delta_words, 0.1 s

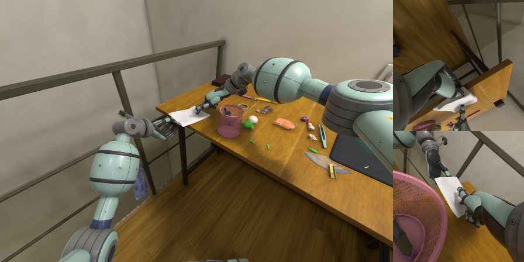R 68 373 576, -5 100 2, -94 -5 33, 0, tips 55 104 74, 22 112 121, 5 40 64, -10 38 59. L -99 384 548, 65 -8 76, -5 -100 -6, 0, tips 15 -39 125, 20 -52 126, 4 -51 126, -13 -47 122. Camera 1120, 0 63 78, 100 0 0

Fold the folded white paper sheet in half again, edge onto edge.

R right 5 down 4 tipnear 1 tipright 1 open 1t501500500i499493503m500500500r500499501 L down 1 tipaway 0t502477491i499513495m500506497r500500500
